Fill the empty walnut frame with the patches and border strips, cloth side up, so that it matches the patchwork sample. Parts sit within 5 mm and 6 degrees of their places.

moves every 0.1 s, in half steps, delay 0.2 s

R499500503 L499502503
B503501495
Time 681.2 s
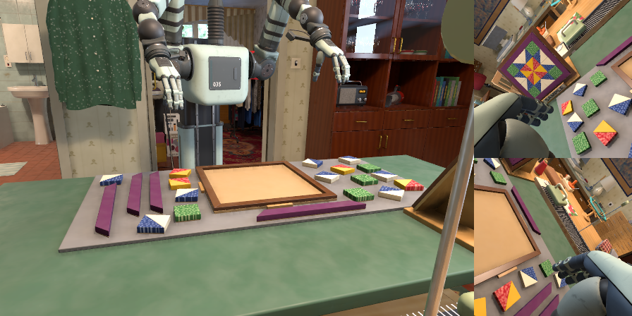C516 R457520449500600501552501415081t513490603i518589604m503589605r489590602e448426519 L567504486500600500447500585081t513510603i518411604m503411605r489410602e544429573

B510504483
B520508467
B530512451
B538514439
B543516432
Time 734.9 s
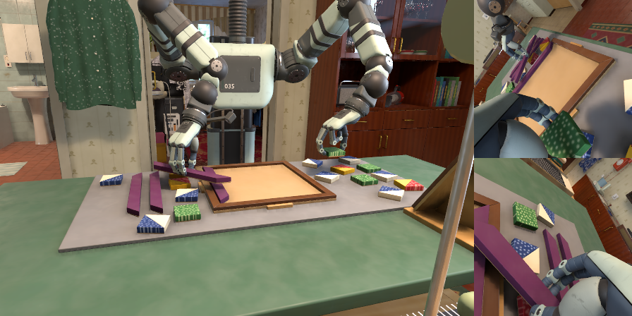C516 R473558437500600500457500410020t513523605i520555606m505555605r491536547e449458471 L566551456500600500597500526045t512490605i520433605m505433605r492464547e585450502

R594502584501446497500
R594502584500444500500
R592500582500446500500
R575502567500456500500
R550502546502470499500
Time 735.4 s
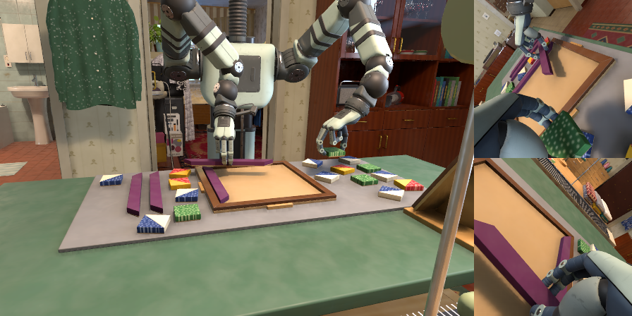C516 R498558458499600500507500400020t513523605i520555606m505555605r491536547e465456475 L566551456500600500597500526045t512490605i520433605m505433605r492464547e585450502

R523502523502484499500
R506502508
hold
hold
R499510503498502497500e501510494
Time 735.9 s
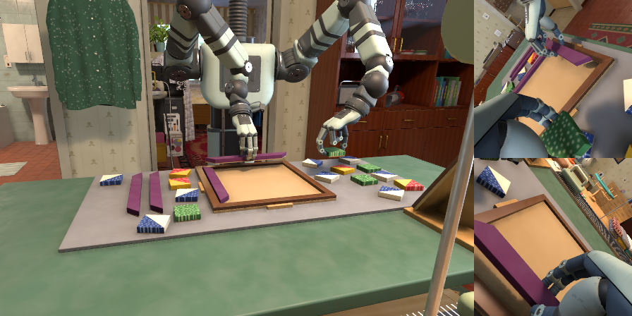C516 R508558466500600500526500404020t513523605i520555606m505555605r491536547e469456476 L566551456500600500597500526045t512490605i520433605m505433605r492464547e585450502

R501520504497502495500e509522492
R499526503498502497500
R498522501
R491514504
R482508505
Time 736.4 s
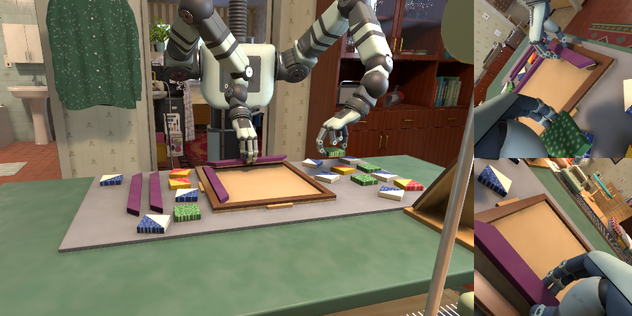C516 R508562467502600499525499403020t513523605i520555606m505555605r491536547e472461475 L566551456500600500597500526045t512490605i520433605m505433605r492464547e585450502

R480504506
R486504505499500503500
R495504503498498504500
R499506503497498507500 Lt503482497i498510498m500509498
hold
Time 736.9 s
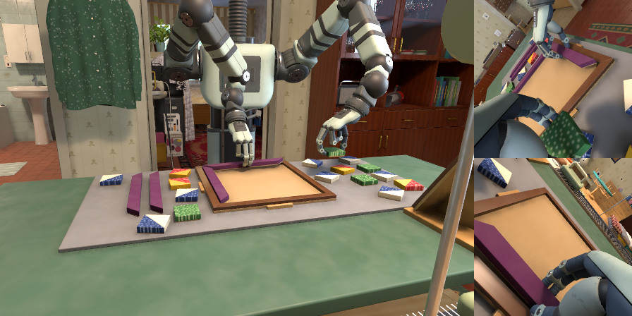C516 R505563467501600499525499403020t513522605i520555606m505555605r491536547e472461474 L566551456500600500597500526045t512490605i520433605m505433605r492464547e585450502

hold
hold
Lt500481497i500510499
Rt500509498i499495499m500496499
Rt499500500i500499500m500499500
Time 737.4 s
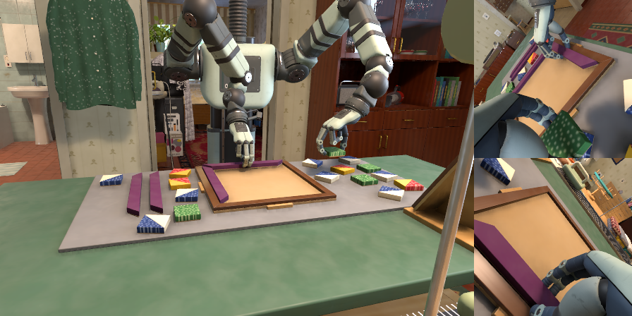C516 R505564467498600498526498403020t513522605i520555606m505555605r491536547e473461475 L566551456500600500597500526045t514491605i519433605m505433605r492464547e585450502

Rt500499500i500501500m500501500
hold
Rt500499500i500501500m500501500
Ri500501500m500501500 Lt500482498
Rt500495500i500505500m500505500
Rt500493499i500506499m500506499r500499504
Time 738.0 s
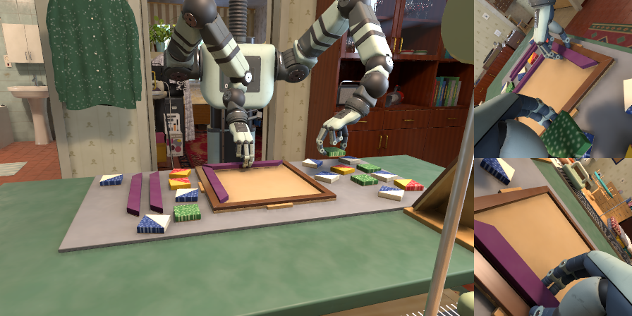C516 R505564467498600498526498403024t513521605i520557606m505557606r491536547e473461475 L566551456500600500597500526045t514491604i520433605m505433605r492464547e585450502

Rt500492499
Rm500502500r500499504
Rt500500501r500499504
Rr500499504
R497500502t500503501 L491502501
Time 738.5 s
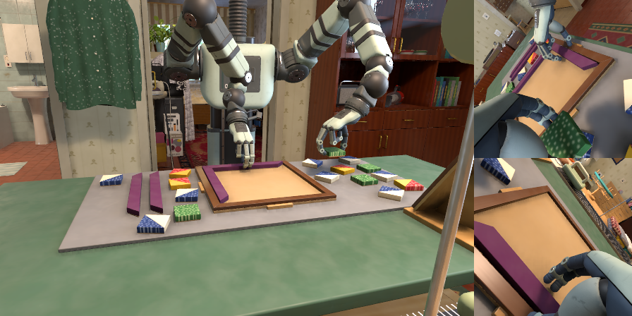C516 R505564467498600498526498403037t512513604i520563605m505563605r491535552e474461475 L566551456500600500597500526045t513491605i520434605m506433605r492464547e585450502

R497496502t500503500 L481504501
R498490501 L462506501
R498480501 L440508500
R489478495500494500500 L425510500
R473482482502486499500 L422510500
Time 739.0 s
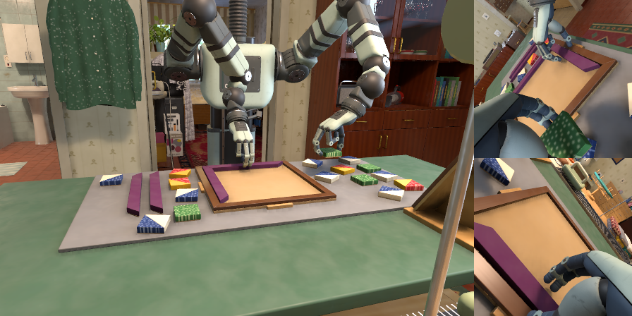C516 R505562468498600498526498403034t513516605i520563605m505563605r491534555e472459476 L561552456500600500597500526045t513491605i520434605m506433605r492464547e582450500

R454490468502476499500e381490475 L430508500t500481497i499509499m500508498
R435496462502466499500e345494482 L438506498
R426498463500462500500e313512492 L447506500
R420496465500460500500 L449508503
R414500469500456500500 L448508502
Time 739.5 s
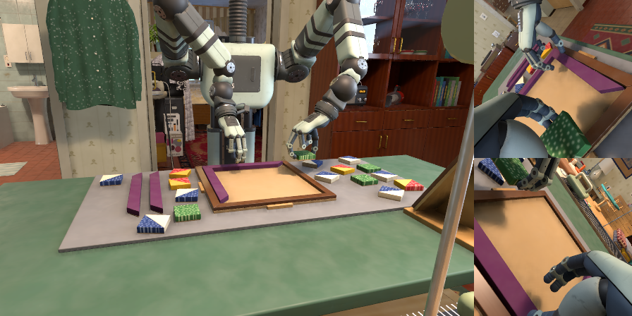C516 R495559461499600500545500410034t513516605i520563605m505563605r491534555e440457472 L543554455500600500597500526045t512491605i520433605m506433605r492464547e573449496

R410500472500454500500 L447506500
R402500470500450500500 L442506501498500501500
R389500469500442500500 L435510501
R379502469498438501500e400548585 L428512501
R378504470498436501500 L427510499
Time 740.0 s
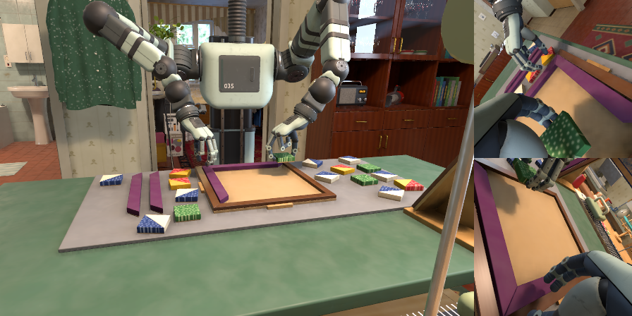C516 R472558453500600501577501436034t513516605i520563605m505563605r491534555e395470488 L529556455500600500597500526045t512491604i520433605m506433605r492464547e564450493

R377504472500436500500 L427510499
R380502473500436500500 L428510498
R381502475499436503500 L430510500
R379502476499436503500 L430510500t502481498
R397504481499446503500 L438510501
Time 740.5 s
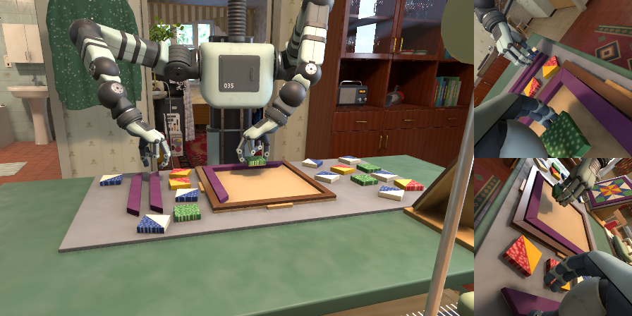C516 R440558444501600500599499488034t513516605i520563605m505563605r491534555e387474496 L509558454500600500597500526045t512491604i520433605m506433605r492464547e552453490

R428504486499462503500 L455506502
R462504494501478502500 L477504501
R488502501501490502500 L494502502
R501500502
L502500503
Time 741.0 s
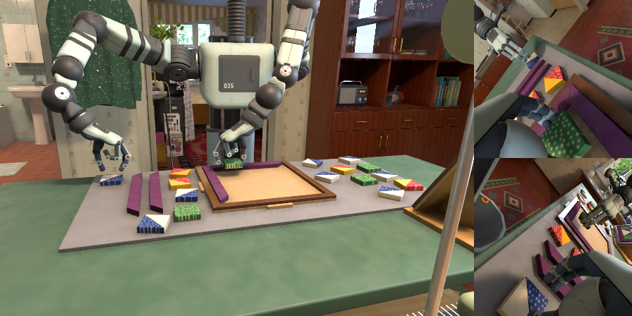C516 R419559440501600500597499523034t513516605i520563605m505563605r491534555e394471489 L496560454500600500597500526045t513491605i520433605m506433605r492464547e546455489

hold
hold
hold
R505502504 L506502501
hold
hold
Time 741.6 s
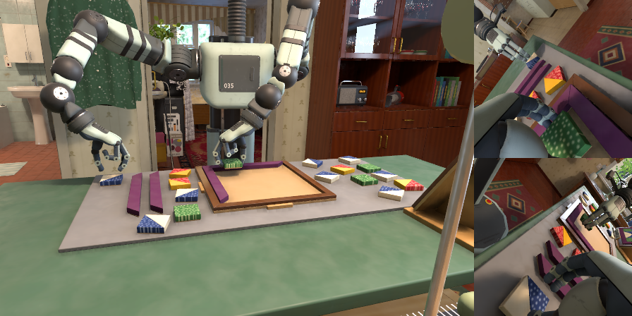C516 R420559439500600500597500524034t513516605i520563605m505563605r491534555e395471488 L497560454500600500597500526045t513491605i520433605m506433605r492464547e546455489

hold
R499506503t500498500i500501501m500502500 L501508504
R498510504t500494500i500505501m500505500 L500516507500498500500
R499508503t500491500i500508500m500509500 L502526506
R501504502t500489500i500510500m500510500 L502528503
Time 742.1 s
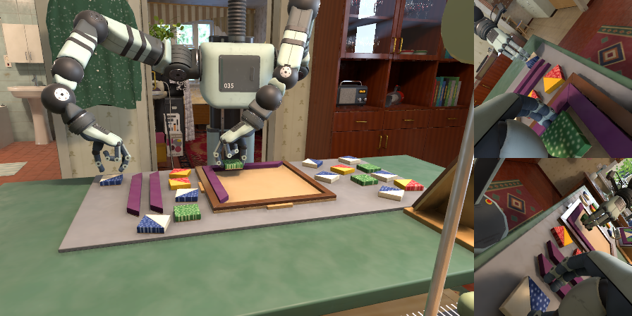C516 R420560440500600500597500524037t512515605i520565606m505565606r491534555e395472488 L497561454500600500596500527045t513491605i520433605m506433605r492464547e546456488

R501506502t500491500i500508500m500508500 L501522502
R499512503i500505500 L501514502
R499522503 L502508503
R499528503
R501524502
